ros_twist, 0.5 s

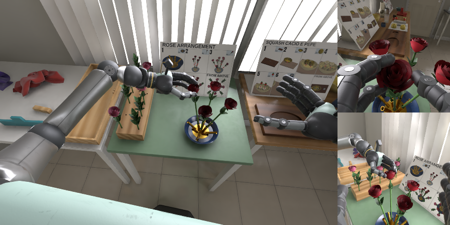R 461 -217 407, 54 84 -7, 84 -52 14, 126, tips 0 -75 145, 23 74 147, 0 74 147, -23 74 147. L 590 8 293, 19 -94 -27, -98 -21 3, 44, tips 0 33 145, 23 -8 146, 0 -29 146, -23 -15 147. Base. Camera 127 13 739, 59 11 -80, 18 -98 0

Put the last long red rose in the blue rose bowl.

right_twist: {linear: {x: 0.000, y: 0.000, z: 0.000}, angular: {x: 0.00, y: 0.00, z: 0.00}}
right_gripper: {position: 0.126}
right_thumb: {thumb_x: 0.000, thumb_y: 0.000, thumb_z: 0.000}
right_index: {index_x: 0.000, index_y: 0.000, index_z: 0.000}
right_middle: {middle_x: 0.000, middle_y: 0.000, middle_z: 0.000}
right_ring: {ring_x: 0.000, ring_y: 0.000, ring_z: 0.000}
left_twist: {linear: {x: -0.001, y: -0.005, z: -0.025}, angular: {x: 0.00, y: 0.00, z: 0.00}}
left_gripper: {position: 0.029}
left_thumb: {thumb_x: 0.000, thumb_y: 0.000, thumb_z: 0.000}
left_index: {index_x: 0.000, index_y: 0.000, index_z: 0.000}
left_middle: {middle_x: 0.000, middle_y: 0.000, middle_z: 0.000}
left_ring: {ring_x: 0.000, ring_y: 0.000, ring_z: 0.000}
cmd_vel: {linear: {x: 0.000, y: 0.000}, angular: {z: 0.000}}
